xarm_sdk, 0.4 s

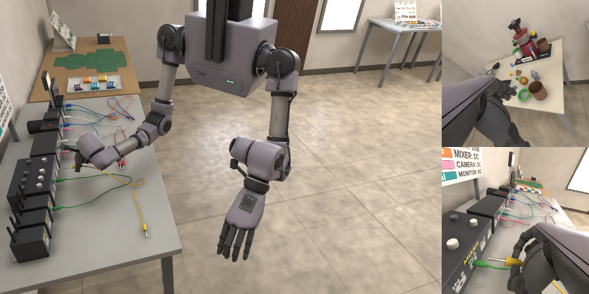R 437 -416 98, 28 -30 -91, -77 -64 -3, 2, tips 15 34 108, 22 56 109, 5 45 62, -12 43 56, -28 41 51. L 521 322 262, 0 0 -100, -100 0 0, 96, tips 15 12 123, 26 -106 124, 5 -106 125, -16 -106 122, -40 -102 103. Base. Camera 1006 508 897, -73 -37 -57, -49 87 6
right.set_servo_cartesian([436.7, -415.9, 97.6, -178.0, -24.2, -51.0])
right.set_gripper_position(15)
right.move_thumb(15.0, 33.7, 108.0)
right.move_index(21.6, 55.5, 109.4)
right.move_middle(5.0, 45.3, 62.1)
right.move_ring(-11.8, 42.7, 55.8)
right.move_little(-27.8, 40.5, 50.9)
left.set_servo_cartesian([521.4, 321.5, 261.9, -180.0, 0.0, -90.0])
left.set_gripper_position(850)
left.move_thumb(15.1, 12.0, 123.1)
left.move_index(25.9, -105.5, 124.4)
left.move_middle(5.0, -106.3, 125.3)
left.move_ring(-16.1, -106.3, 121.7)
left.move_little(-39.7, -102.1, 103.1)
base.move(0.0, 0.0, 0.0)

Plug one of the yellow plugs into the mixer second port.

right.set_servo_cartesian([465.8, -413.3, 51.4, -180.0, -21.6, -57.1])
right.set_gripper_position(0)
right.move_thumb(19.1, 47.7, 100.3)
right.move_index(20.6, 43.5, 101.8)
right.move_middle(5.0, 45.3, 62.0)
right.move_ring(-11.6, 42.7, 55.7)
right.move_little(-27.6, 40.6, 50.8)
left.set_servo_cartesian([521.7, 321.5, 262.1, -180.0, 0.0, -90.0])
left.move_thumb(15.0, 12.0, 123.1)
left.move_index(25.9, -105.4, 124.4)
left.move_middle(5.0, -106.2, 125.3)
left.move_little(-39.7, -102.0, 103.2)
base.move(-0.1, 0.0, 0.0)
